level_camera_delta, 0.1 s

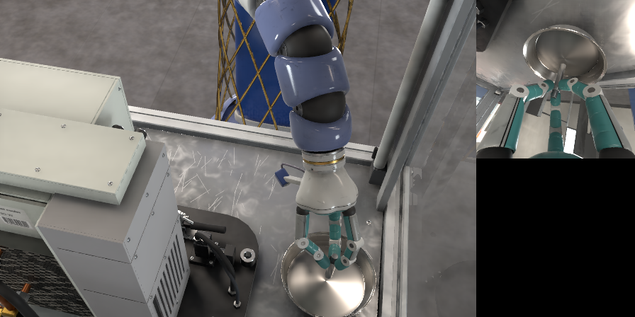R 138 684 338, 13 82 -56, 97 0 22, 11, tips 0 -12 146, 12 7 146, -12 7 146. Camera 770, -1 79 61, 100 1 0

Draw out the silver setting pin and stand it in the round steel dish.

R500502500500500500489t500508496i490494494m511494494
